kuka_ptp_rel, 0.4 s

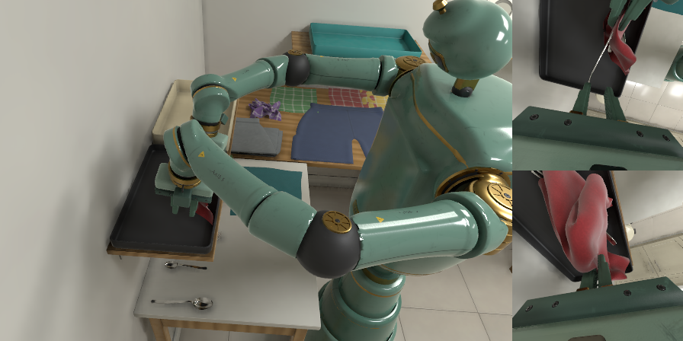R joints 93 4 -83 59 -121 95 125, 571 28 427, 17 23 -96, -98 18 -13, 4. L joints 101 26 -96 71 127 -95 -18, 576 141 435, 15 -14 -98, -99 1 -15, 26. Torso joints 505. Base. Camera 428 645 1028, 0 -74 -68, -100 -4 5

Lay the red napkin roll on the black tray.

R: GRIP(0.0)
L: PTP_REL {A1 -1.96, A2 3.04, A3 2.61, A4 1.15, A5 0.36, A6 3.23, A7 -2.91}
